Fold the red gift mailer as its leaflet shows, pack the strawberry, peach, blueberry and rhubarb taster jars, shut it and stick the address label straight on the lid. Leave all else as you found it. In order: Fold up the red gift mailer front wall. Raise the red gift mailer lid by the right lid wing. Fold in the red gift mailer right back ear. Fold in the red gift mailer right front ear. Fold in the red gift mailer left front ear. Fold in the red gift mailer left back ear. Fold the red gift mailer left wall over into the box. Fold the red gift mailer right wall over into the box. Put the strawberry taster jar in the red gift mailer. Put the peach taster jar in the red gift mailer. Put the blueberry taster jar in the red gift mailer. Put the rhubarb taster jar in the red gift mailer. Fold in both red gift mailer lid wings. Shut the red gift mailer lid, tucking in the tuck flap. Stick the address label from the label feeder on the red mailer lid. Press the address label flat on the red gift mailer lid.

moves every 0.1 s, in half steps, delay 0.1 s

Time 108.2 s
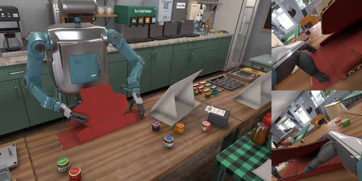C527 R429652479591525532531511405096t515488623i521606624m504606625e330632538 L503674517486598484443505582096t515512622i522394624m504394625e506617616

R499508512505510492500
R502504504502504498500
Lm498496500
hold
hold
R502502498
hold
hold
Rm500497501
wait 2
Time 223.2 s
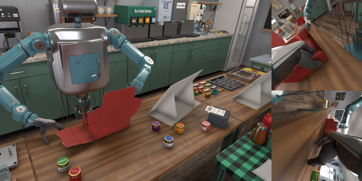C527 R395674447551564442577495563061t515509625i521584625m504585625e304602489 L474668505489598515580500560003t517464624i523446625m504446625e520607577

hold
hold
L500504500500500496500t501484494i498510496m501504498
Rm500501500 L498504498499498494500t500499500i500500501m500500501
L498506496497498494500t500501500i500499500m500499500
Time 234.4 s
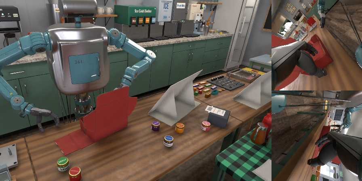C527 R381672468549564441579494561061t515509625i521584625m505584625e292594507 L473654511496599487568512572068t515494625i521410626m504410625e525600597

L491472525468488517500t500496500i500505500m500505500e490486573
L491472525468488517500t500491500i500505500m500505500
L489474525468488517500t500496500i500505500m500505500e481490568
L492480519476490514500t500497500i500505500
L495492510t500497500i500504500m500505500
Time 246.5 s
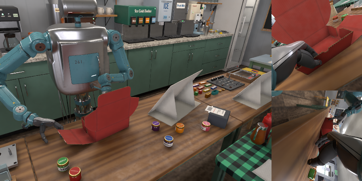C527 R394674448553557437579495561061t515509625i521584625m504585625e302605496 L454667502482596479442507581000t516459624i520448625m505448624e484635595

R509484495513498495500
R519466492523496490500
R523456488527494489500
R523454492529494489500
R522458498527494491500m499500500
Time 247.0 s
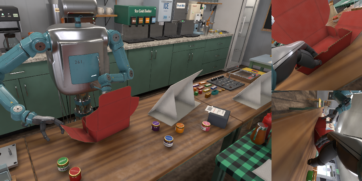C527 R397667447558562448576481562061t515509625i521584625m504585625e303603491 L455667502482596479442507581000t516459624i520447625m505448624e484635595

R525464507527494495500
R529466511525494495500
R529464513524494497500
R531466515524494499500
R532468517524492501500 L500512504
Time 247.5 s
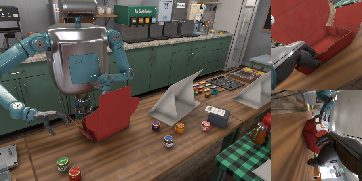C527 R404658450564569466572463559061t515509625i521584625m504585625e305599484 L455667502482596479442507581000t516459624i520447625m505448624e484635595

R534472520524490502500 L502512502504500500500
R532474519523490506500 L502512500506500503500t503473487m499508496
R534476520523490510500 L504512498
R536478522521490512500 L504512498506500503500
R540482524519488514500m501501500 L504512498506500503500m500506498
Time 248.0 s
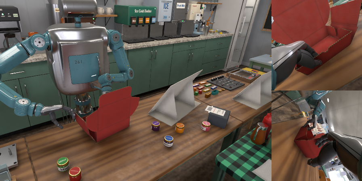C527 R413651456562578487569455556061t515509625i521584625m504584625e309596477 L455667501481596480442505581000t516460624i520448625m504448624e485635595

R540484524516488516500 L504512498506500503500
R540488522516488518500 L506512499506500503500
R540490524514488520500 L506512499506500503500
R540496524514488520500 Le507498493
R539500526514490520500
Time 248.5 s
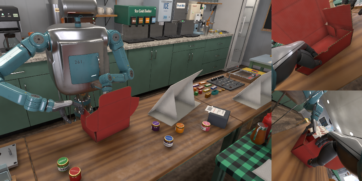C527 R423648463550587504570457558061t515509625i521584625m505584625e319596469 L455667501478596483442501581000t516460624i520448625m503448625e485635593

R537508528512492515500
R533514528509494511500
R522512518506496505500i501504500
R509504509
Ri501505500 Lt502472487
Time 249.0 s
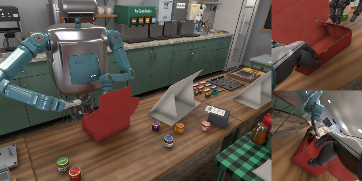C527 R430650469540590514571459558060t515509625i521582625m505585625e329599464 L455667501478596483442501581000t516460624i520448625m503448625e486635593

Ri501505500
hold
R506506503502500502500i500505501
R511512507502496502500
R517516510502494502500i500503500
R519518510504494504500
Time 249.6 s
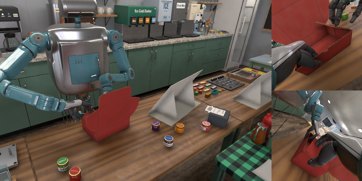C527 R430651470540590516570459558062t515509625i521586626m505585625e330600464 L455666501478596483442501581000t516460624i520448625m503448625e486635593

R517518508504496504500
R513520507504496504500i500501500
R511522507504498504500 Lt501472486
R509522507506498505500t501505500i500496500m500498500
R510524505501498512500t501513499i500491500m500496500
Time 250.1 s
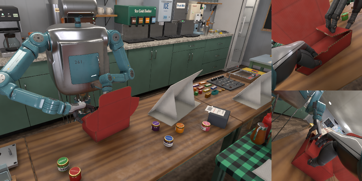C527 R434656473536591521569459560063t515509625i521587625m505585625e336603463 L455667501478596483442501581000t516460624i520448625m503448625e486635593

R510526503491496525500t502523497i499485499m500492499
R510528501485496533500t501516498i499491499m500494499
R510532503481498530500t500510499i500496500
R508534503479498526500i500499500
R504530498479500524500m500501500
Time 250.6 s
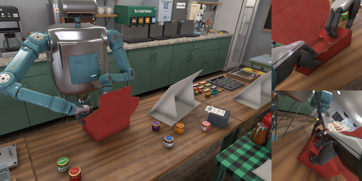C527 R435662473516598514574479564043t516519624i521576625m504578624e344601460 L455667501478596483442501581000t515460624i520448625m503448625e486635593

R500524496484500518500t501513498i500493499m500494500
Ri500492499m500493500
Rt501512498i500492499m500493500 Lt500472487
Rt501513498i500491499m500495500
Rt501514497i500491498m500495499
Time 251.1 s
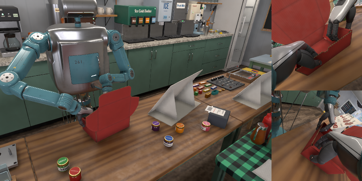C527 R434666472504600503575495565034t516524623i521572625m504573625e349599458 L455667501478596483442501581000t515460624i520448625m503448625e486635593

Rt501516497i500491498m500495499
Rt501517496i500491498m500495499
Rt501513498i500495500m500498500
Rt500509498i500499500m500500501
Rt500505499i500502500m500502500
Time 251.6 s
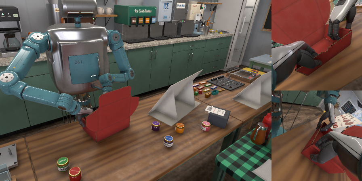C527 R434666471504600503576496565025t516527623i521566624m505567624e348599458 L455666501478596483442501581000t515460624i520448625m503448625e486635593

R504506502500500502500t500512497i499497499m500499500
R500512500495500506500t501521494i499491498m500496499
R496516496493500505500t502523493i499489497m500495499
R498516496498500504500t502523493i500488497m500494498
R500516498t502521493i500489496m500494498
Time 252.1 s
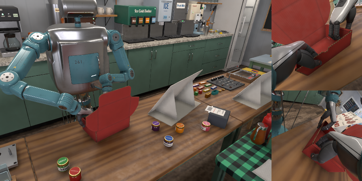C527 R433667470501600500576500565018t516532622i520563624m505565624e349599457 L455667501478596483442501581000t515460624i520448625m503448625e486635593

R498518500t502521493i500487496m500493498
R498520500t502522492
R498524500
hold
R498524500
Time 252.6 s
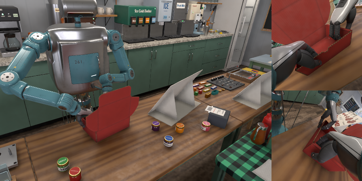C527 R433668470501600500576500565016t516533622i521563624m504564623e349599458 L455666501479596483442501581000t515460624i520448625m503448625e486635593

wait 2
R496516498
R496508498
R496504500
R498500500
R498498500
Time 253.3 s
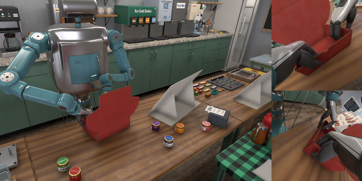C527 R433667470500600500576500565016t516534622i521564624m504565624e349599457 L455667501478596483442501581000t515460624i520448625m503448625e486635593

Rt502523491i499484494m500490497
hold
Lt499472487
hold
hold
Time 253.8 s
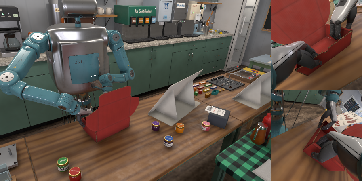C527 R432667470500600500576500565014t516534622i521563624m504564624e349598457 L455667501478596483442501581000t515460624i520448625m503448625e486635593

hold
hold
hold
hold
hold
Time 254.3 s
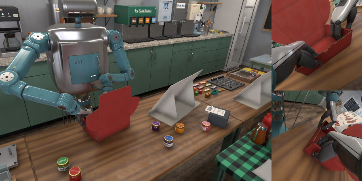C527 R432667470500600500576500565013t516535622i521563624m504563624e348598457 L455667501478596483442501581000t515460624i520448625m503448625e486635593

hold
hold
hold
hold
hold
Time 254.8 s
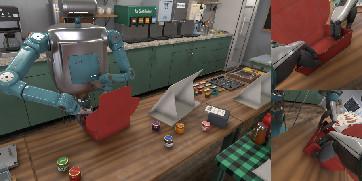C527 R432667470500600500576500565013t516535622i521562624m504563624e348598457 L455667501478596483442501581000t515460624i520448625m503448625e486635593

hold
hold
hold
hold
hold
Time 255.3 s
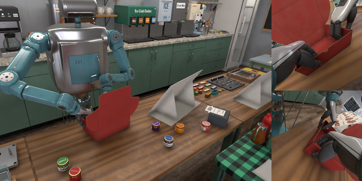C527 R432667470500600500576500565012t516535622i521562623m504562624e348598457 L455667501478596483442501581000t515460624i520448625m503448625e486635593

hold
hold
Rt503522491i500487496
hold
hold
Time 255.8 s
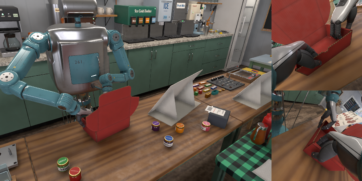C527 R432667470500600500576500565012t516535622i521561623m504562624e348598457 L455667501478596483442501581000t515460624i520448625m503448625e486635593

hold
hold
hold
hold
hold
hold
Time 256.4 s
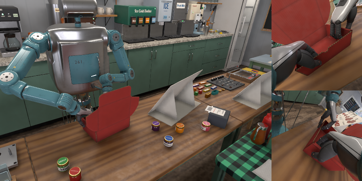C527 R432667470500600500576500565011t516535622i521561624m504562624e348598457 L455667501478596483442501581000t515460624i520448625m503448625e486635593

hold
hold
hold
hold
hold
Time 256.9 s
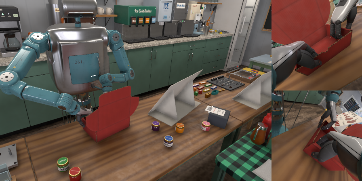C527 R432667470500600500576500565011t516535622i521561624m504561624e348598457 L455667501478596483442501581000t515460624i520448625m503448625e486635593

hold
Rt503524490i499486495m500491497
hold
hold
hold
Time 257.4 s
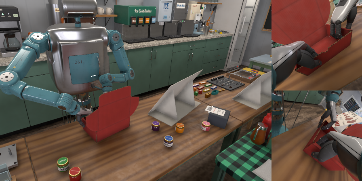C527 R432667470500600500576500565009t516536622i521559624m504560624e348598457 L455667501478596483442501581000t515460624i520448625m503448625e486635593

hold
hold
hold
hold
hold
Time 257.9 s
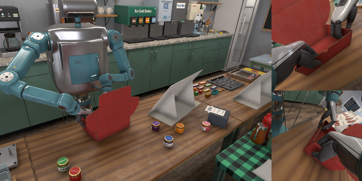C527 R432667470500600500576500565007t516537622i521558623m504559624e348598457 L455667501478596483442501581000t515460624i520448625m503448625e486635593

hold
hold
R502498502
R504496502
R504492502
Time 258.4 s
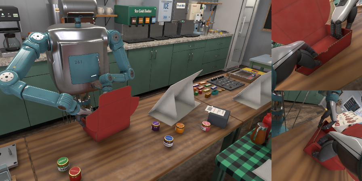C527 R432667470500600500576500565007t516537622i521558623m504559624e348598457 L455667501478596483442501581000t514460624i520448625m503449625e486635593

Rt503524490i499487496m501493498
hold
hold
Rt503526489i500487495m500492497
hold
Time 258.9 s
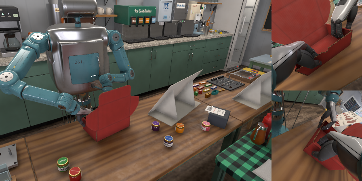C527 R432667470500600500576500565004t516538623i520557624m504557624e348598457 L456666501479596483442501581000t514460624i520448625m503449625e486635593

hold
Lt498472487i499520490m501504498
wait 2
R504504500
R502510500
R502514502
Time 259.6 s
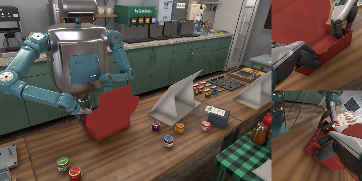C527 R432667470500600500576500565004t516538623i522556624m504557625e348598457 L456667501479596483442501581000t514460624i521448625m504448625e486635593

R502518502
hold
Rt503525488i498486493
hold
hold
hold
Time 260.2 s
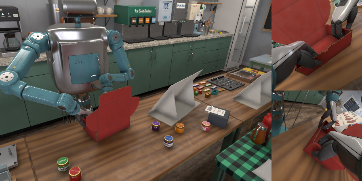C527 R432667470500600500576500565004t516538623i520556624m504557624e348598458 L456667501479596483442501581000t514460624i521448625m504448625e486635593

R500516500t502523490i500488495m501494497
R500518500t502518493i500491497m501495498
Rt501515495i500493498m500497499
Rt501512496i500495498
Rt501510497i500495498m500498499
Ri500496499
Rt500509498i500497500m500499500
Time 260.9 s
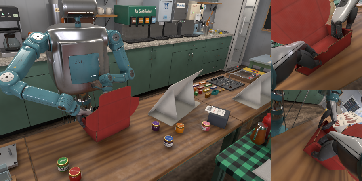C527 R432668470500600500576500565005t516537623i521556624m504557624e348599458 L456667501479596483442501581000t514460624i521448625m504448625e486635593

Ri499498499
Rt500508498
hold
hold
R502504500t501504499i500499500m500499500
R502498500t501500500i500500501m500499500 Lt499472487
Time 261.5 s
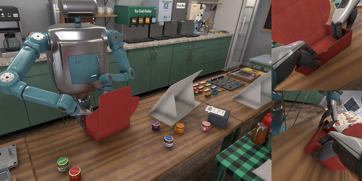C527 R432668470500600500576500565006t515537624i520557624m504558624e349599458 L456667501479596483442501581000t514460624i521448625m504448625e486635593

R502496500t500499500i500501500m500501500
R502494500t500499500i500502500m500502500
R502492500t500499500i500503500m500503500
Rt500499500i500503500m500503500
Rt500495499i500505500m500505500
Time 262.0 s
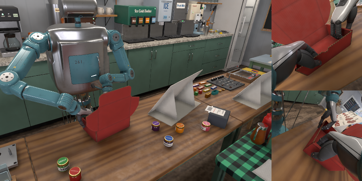C527 R432667470500600500576500565012t515533624i520560624m504560625e349598457 L456667501479596483442501581000t514460624i521448625m504448625e486635593

R500500498t500494500i500504501
Ri501503501m500504500
Rt500498501i501502501
hold
Rt500501500i500501500
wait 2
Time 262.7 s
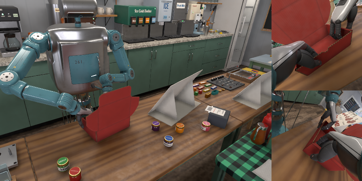C527 R432667470500600500576500565023t515528625i521565625m504566625e349598457 L456667501479596483442501581000t514460624i521448625m504448625e486635593

hold
R500474500
R500448498
R501436494
R503444494t500503500i500498500m500498501
R503460492t500503499m501500500
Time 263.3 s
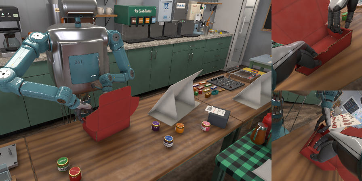C527 R432657469500600500576500565023t515528624i521565625m504566625e347595456 L456667501479596483442501581000t514460624i521448625m504448625e486635593

R503474492t501511497i500493498m500497499
R501488494t500501500i500499500m500499500
Rt500506499i500496499m500497500
Rt501511497i499493498m500495499
Rt500498500i500501500m500501500
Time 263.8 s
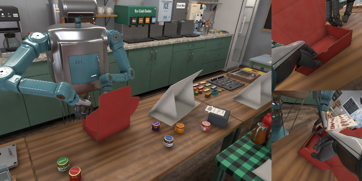C527 R433652468500600500576500565011t515536623i521560624m504563625e347592455 L456667501479596483442501581000t514460624i521448625m504448625e486635593

Rt500501500i500499500m500499500
R504504500t499496503i500501502m500497501
R508508501m500496501
R508514499t500501501i500498501m500496500 Lt500472486
R506516497t500505500i500495500m500495500
